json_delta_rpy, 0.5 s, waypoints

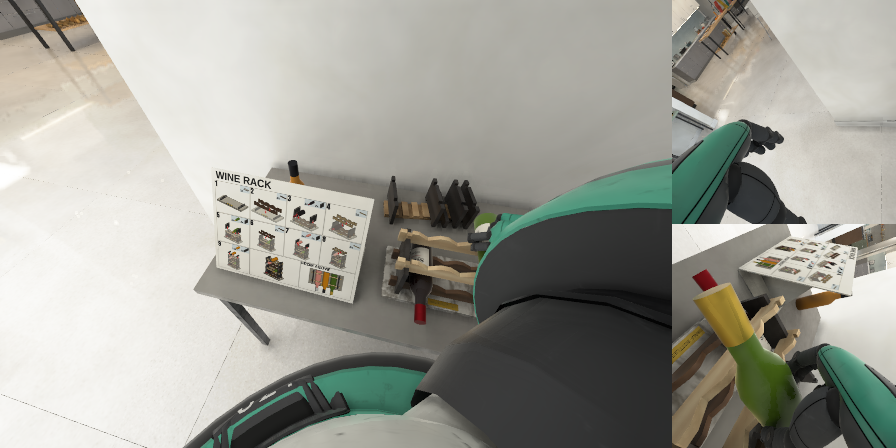R 182 -485 209, 30 -39 -87, 68 73 -9, 51, tips 16 13 124, 23 79 126, 6 79 125, -10 43 56, -22 42 51. L 484 355 567, 0 0 -100, -100 0 0, 96, tips 15 12 123, 21 -106 124, 4 -106 125, -13 -107 122, -28 -104 102. Base. Head -27 50. Camera 80 -35 657, 55 -29 -78, -45 -89 1

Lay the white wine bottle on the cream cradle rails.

{"right": {"position": {"x": -29.6, "y": -11.6, "z": -11.2}, "rotation": {"roll": -5.9, "pitch": -1.2, "yaw": 3.6}, "grip": 0.38, "thumb": {"thumb_x": 0.4, "thumb_y": 36.0, "thumb_z": -9.0}, "index": {"index_x": -1.5, "index_y": -18.6, "index_z": -3.9}, "middle": {"middle_x": 0.0, "middle_y": -17.3, "middle_z": -5.0}, "ring": {"ring_x": -0.3, "ring_y": -0.5, "ring_z": -0.4}, "little": {"little_x": 0.4, "little_y": 0.0, "little_z": -0.1}}, "left": {"position": {"x": 0.1, "y": 0.6, "z": -0.2}}, "head": {"pan": 0.1, "tilt": 0.0}}
